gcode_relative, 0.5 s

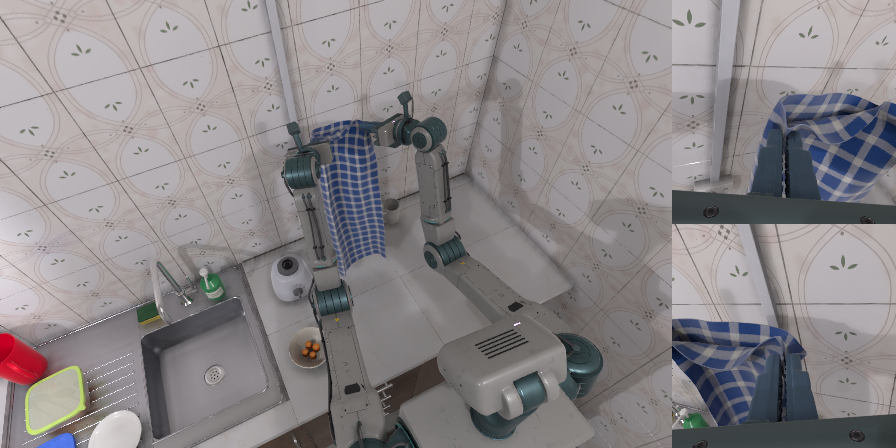R 800 -122 1554, 87 39 -30, 37 -92 -13, 3. L 802 31 1552, 81 -45 -37, -41 -89 19, 2. Camera -10 277 2236, 60 -20 -77, -41 -91 -8

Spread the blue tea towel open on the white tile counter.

T1 G91 G1 X0.0 Y0.0 Z0.0 A0.0 B0.0 C0.0 S2.0
T2 G91 G1 X0.0 Y0.0 Z0.0 A0.0 B0.0 C0.0 S4.1
